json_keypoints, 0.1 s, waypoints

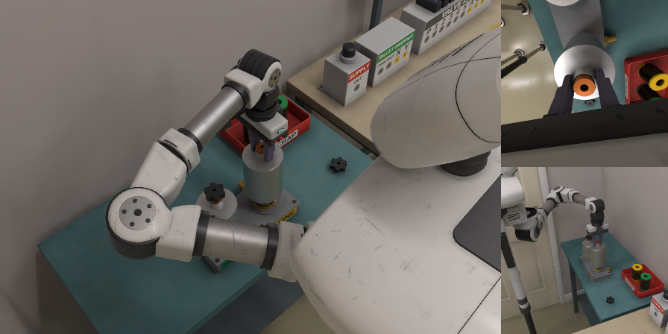R 590 -118 230, 0 0 -100, 100 -8 0, 32. Base. Camera 63 400 1091, 46 -42 -78, -71 -70 -4
{"arm": {"points": [590.3, -118.2, 349.9, 564.7, -115.8, 229.9, 616.2, -119.9, 229.9]}, "base": [0.0, 0.0, 0.000]}

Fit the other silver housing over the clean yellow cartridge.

{"arm": {"points": [590.0, -118.3, 343.8, 580.5, -116.9, 223.8, 600.4, -118.8, 223.9]}, "base": [-0.3, 0.0, 0.000]}
